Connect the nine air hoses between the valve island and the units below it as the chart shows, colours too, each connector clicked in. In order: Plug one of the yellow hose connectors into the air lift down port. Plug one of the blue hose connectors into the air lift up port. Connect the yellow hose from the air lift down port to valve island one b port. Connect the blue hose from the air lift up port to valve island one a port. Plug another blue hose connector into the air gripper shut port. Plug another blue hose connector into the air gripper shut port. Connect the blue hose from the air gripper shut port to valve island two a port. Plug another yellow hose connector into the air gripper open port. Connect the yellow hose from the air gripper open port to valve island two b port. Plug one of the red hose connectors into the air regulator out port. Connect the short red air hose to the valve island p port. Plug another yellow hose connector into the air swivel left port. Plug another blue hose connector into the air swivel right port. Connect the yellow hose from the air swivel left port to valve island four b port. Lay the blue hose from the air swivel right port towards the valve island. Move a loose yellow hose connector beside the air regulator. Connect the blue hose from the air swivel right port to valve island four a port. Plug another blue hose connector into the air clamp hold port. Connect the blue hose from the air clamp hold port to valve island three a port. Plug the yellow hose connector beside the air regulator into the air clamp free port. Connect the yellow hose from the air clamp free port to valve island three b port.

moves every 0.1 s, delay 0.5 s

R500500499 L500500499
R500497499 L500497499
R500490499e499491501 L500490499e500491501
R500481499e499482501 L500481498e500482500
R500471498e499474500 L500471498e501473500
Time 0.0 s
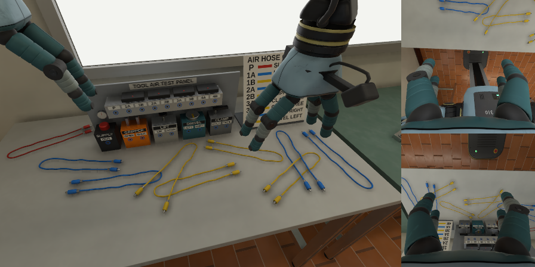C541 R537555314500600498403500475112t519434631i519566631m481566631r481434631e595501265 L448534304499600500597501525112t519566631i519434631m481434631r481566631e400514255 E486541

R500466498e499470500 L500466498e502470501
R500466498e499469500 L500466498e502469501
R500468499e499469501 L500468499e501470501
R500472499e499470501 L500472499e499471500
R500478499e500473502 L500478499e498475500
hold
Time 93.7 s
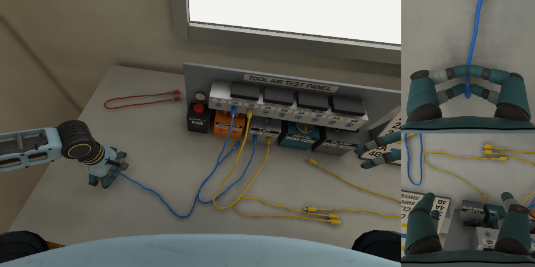C559 R612607296500600498400500499112t519434631i519566631m481566631r481434631e625561222 L431652303502600501470502405000t519507607i519493607m481488607r481511607e378561261 E500560

hold
hold
L495481501500505500500
L489462503500511500500
L482440505500517500500
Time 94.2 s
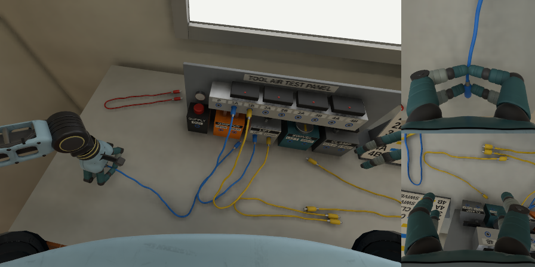C559 R612607296500600498400500499112t519434631i519566631m481566631r481434631e625561222 L431645303502600501470501405000t519507607i519493607m481488607r481511607e377559259 E500560

L477427505500521501500
L475418506500524501500
L476415506500526501500
L477413506500526501500
L479412506501526502500
L485412505503526505500
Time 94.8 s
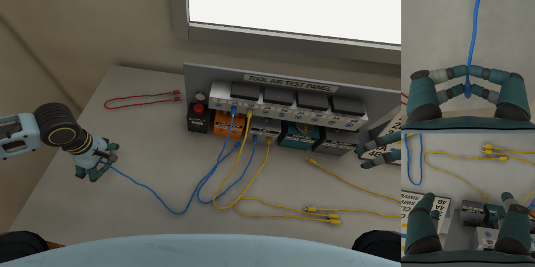C559 R612607296500600498400500499112t519434631i519566631m481566631r481434631e625561222 L429636304503600501462502407000t519507607i519493607m481488607r481511607e375556255 E500560

L492412505506526507500
L501411505510526510500
L507410505514526511500e505484521
L510408505516526511500e506478523
L510407505518526510500e507476523
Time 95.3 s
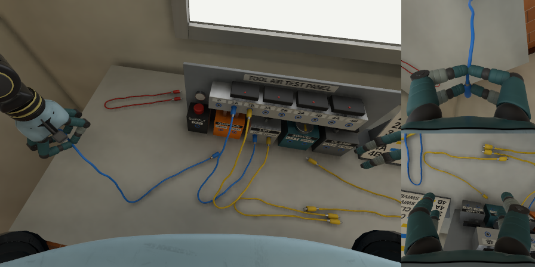C559 R612607296500600498400500499112t519434631i519566631m481566631r481434631e625561222 L420604307502600502435502424000t519507607i519493607m481488607r481511607e373550246 E500560

L509407504519526509500e508476522
L509408504520526508500e509473519
L509410504520525506500e510470515
L510414504519524505500e510469512
L512426503517522503500
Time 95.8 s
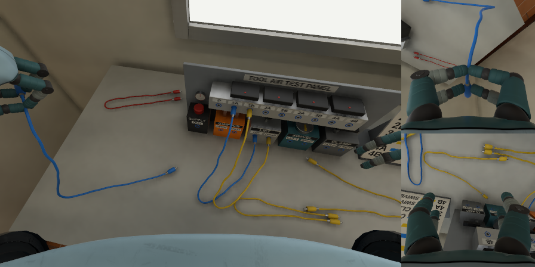C559 R612608296500600498400500499112t519434631i519566631m481566631r481434631e625561222 L419571310493598516413502451000t519506607i519493607m481488607r481511607e374545251 E500560

L516442502514520502500
L524469500508516501500
L533496497501513500500
L544525494494510500500
L551545492488508500500
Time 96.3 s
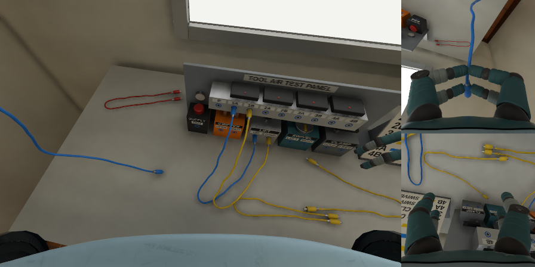C559 R612608296500600498400500499112t519434631i519566631m481566631r481434631e625561222 L422536313494591542402502482000t519506607i519493607m481488607r481511607e377535258 E500560

L555559491485507501500e512498523
L557565491483506501500e514499527
L558569491482505501500e518499532
L558569490481505501500
L559569490481505501500
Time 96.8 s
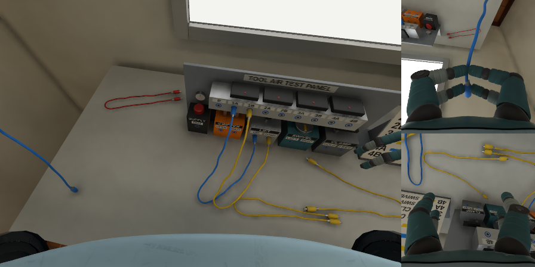C559 R612608296500600498400500499112t519434631i519566631m481566631r481434631e625561222 L432525314502586550400501504000t519506607i519493607m481488607r481511607e381529263 E500560

L560569490482505501500
L561569491482505501500
L561570491483505500500m500513490e544515547
L556573494484505496500t500492494e540524540
L550577498486504491500e528533530
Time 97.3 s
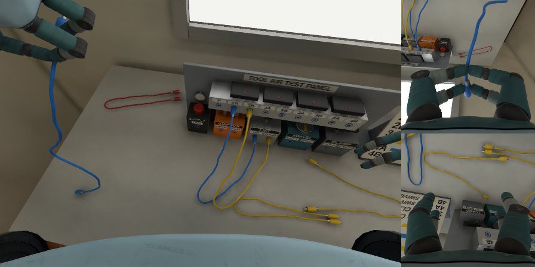C559 R612608296500600498400500499112t519434631i519566631m481566631r481434631e625561222 L454549311504595531401500511000t519506607i519493607m481488607r481511607e386528273 E500560

L539577504489503484500e509542516
L528576509492502478500e493548503
L521576513494501475500
L517578516496500473500r500488491
L513582518497500473500t500493495i500511491m500512492r500489493
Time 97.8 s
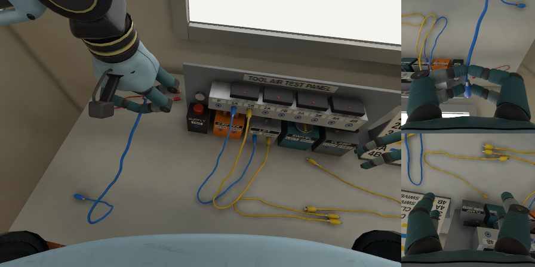C559 R612608296500600498400500499112t519434631i519566631m481566631r481434631e625561222 L476575308503600508402501517000t519506607i519493607m481488607r481511607e401532291 E500560

L512584519497499473500t500495497i500508494m500509495r500492496
L516579517498500476500t500496498i500506496m500506497r500495497e497550488
L525571515499499480500t500498500i500503498m500503499r500498499e510544496
L543558510500499486500i500503498r500498499e530537509
L560547505e549533519
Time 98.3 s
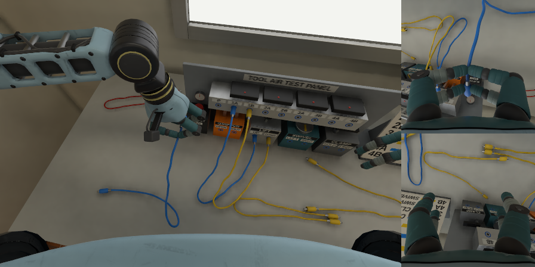C559 R612607296500600498400500499112t519434631i519566631m481566631r481434631e625561222 L490604311527596495406528519000t519506607i519493608m481488607r481511607e402549294 E500560

L571536500501499496500e560528522
L573529496e563523520
L561525495
L544523496
L526517501
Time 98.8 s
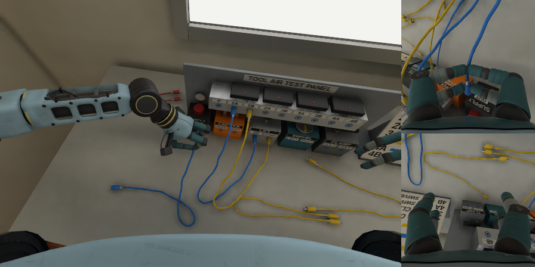C559 R612608296500600498400500499112t519434631i519566631m481566631r481434631e625561222 L499633318554584490418555517000t519507608i519492609m481488608r481511608e403568292 E500560

L513510506
L505505508
L502501507
hold
hold
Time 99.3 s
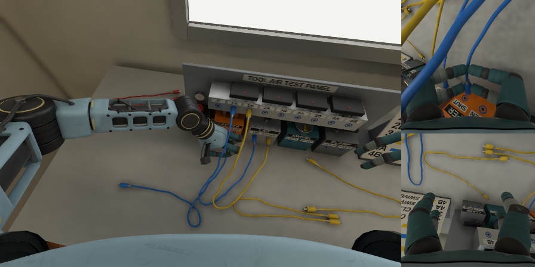C559 R612608296500600498400500499112t519434631i519566631m481566631r481434631e625561222 L523645317556582490420557517000t519507609i519492609m481488609r481511608e423577299 E500560

L499500500
hold
hold
hold
L500498505502500499500
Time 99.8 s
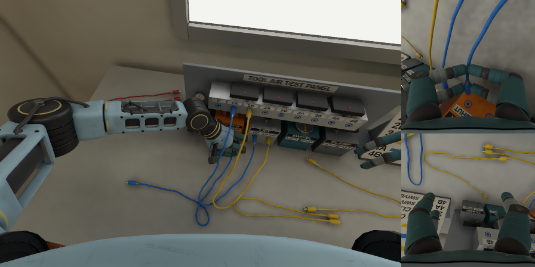C559 R612608296500600498400500499112t519434631i519566631m481566631r481434631e625561222 L527648320557582491420557517000t519507609i519492609m481488609r481511608e428579299 E500560

L500497510504500499500
L501497513
L501498513
L501499513
L501500513
L501499513
L501500515
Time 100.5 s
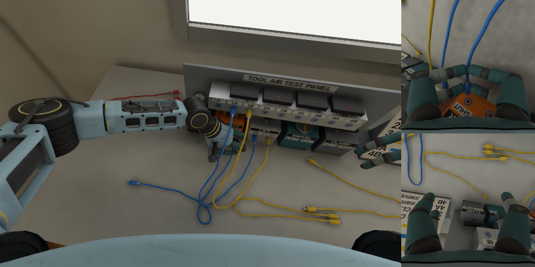C559 R612608296500600498400500499112t519434631i519566631m481566631r481434631e625561222 L527648322557582493420557518000t519507609i519492609m481488609r481511608e428579299 E500560

L501501511t500498499i500504498m500502499r500498499
L500501506t500497498m500502499r500498499
L499499502i500505497m500503499r500497499
L499497500t500496498i500506497m500503499r500497499
L499498498i500506496m500503499r500497499
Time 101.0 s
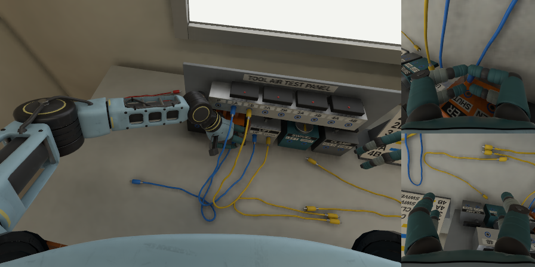C559 R612608296500600498400500499112t519434631i519566631m481566631r481434631e625561222 L528647327557582494420557519000t519506608i519493608m481490607r481509607e430579300 E500560

L499499495t500495497i500507495m500503498r500497498
L498499493t500495497i500508495m500504498r500496498
L498499491t500494496i500509494r500496497
Lm500504497r500495497
Lt500494496i500510493m500505497r500495497
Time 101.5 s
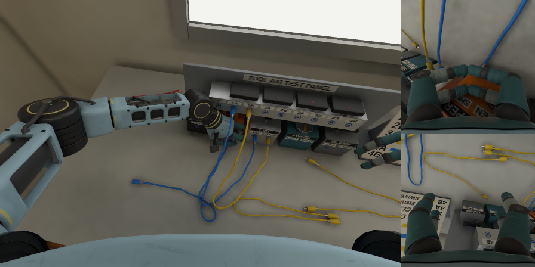C559 R612608296500600498400500499112t519434631i519566631m481566631r481434631e625561222 L529647329557582494420557518000t519505608i519494608m481493606r481507606e432579300 E500560

Lt500493495i500510492m500505496r500494496
Li500511492m500506496r500494496
L499500499i500511491r500493495
Lt500492494i500512491m500507495
Li500512490
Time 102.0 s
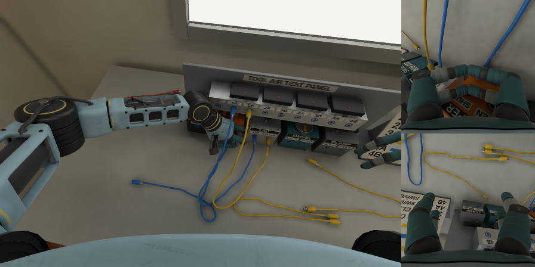C559 R612608296500600498400500499112t519434631i519566631m481566631r481434631e625561222 L528647327557582495420557518000t519505608i519494608m481494606r481506606e430579299 E500560

Li500513490m500508494r500492494
L499499498t500491493i500514489
Lm500509493r500491493
Li500514488
Lt500490493r500491493
Lm500509493
Li500515488
Lm500510493
Lt500491492m500509493
L498498499t500497495i500508492m500504496r500496496
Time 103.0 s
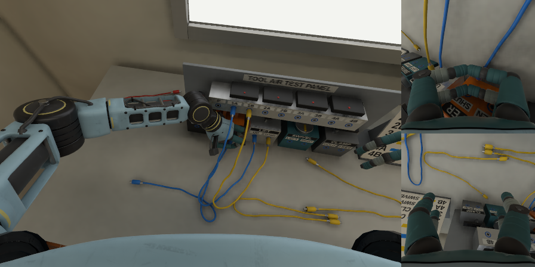C559 R612608296500600498400500499112t519434631i519566631m481566631r481434631e625561222 L528647327557582494420557518000t519504609i519494609m481495606r481505606e430579299 E500560

L495495499t500509499i500495498m500492501r500508501
L486489500t500514500i500485500m500484503r500516503e487491501
L474483500i500484501m500484503r500516503e476488500
L453479502t500511502e458484495
L435477503e444483488
L425475502500499500500
L424475499500496501500t500502500
L433480492499489504500
L444488486499480507500
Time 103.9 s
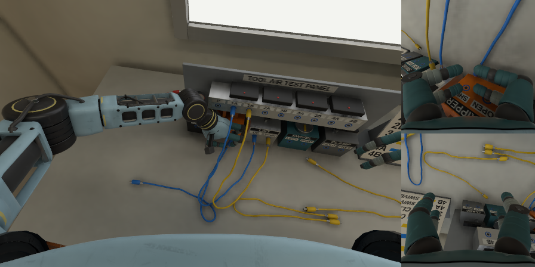C559 R612608296500600498400500499112t519434631i519566631m481566631r481434631e625561222 L524644327557582495420557518018t519517608i519482609m481482608r481518608e427577299 E500560

L455497479497470510500
L461503474496462512500
L465506471495457512500
L465507469495455512500
L463508467494455512500
